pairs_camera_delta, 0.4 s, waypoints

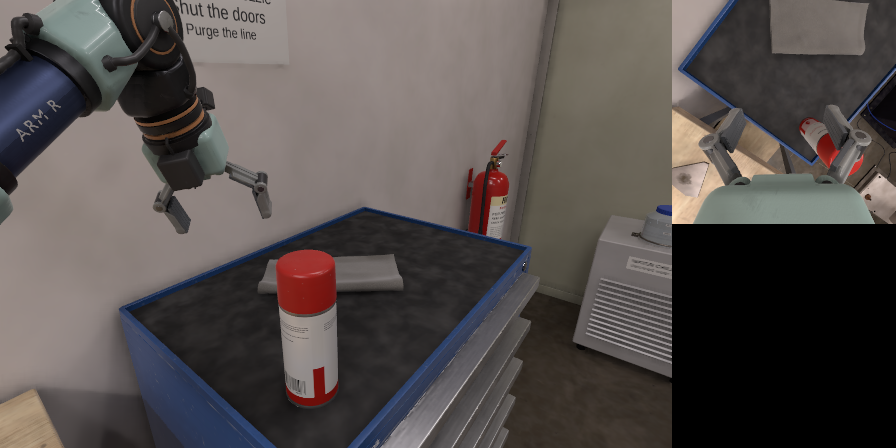R -140 -5 471, 16 69 71, 98 -18 -5, 96. Base. Camera 354, -2 -93 -36

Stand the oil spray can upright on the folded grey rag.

position x=+66 y=+10 z=-73 rotation rx=+16.5 ry=+26.4 rz=+12.1 | base forward=+0 left=+0 turn_left=+0.0
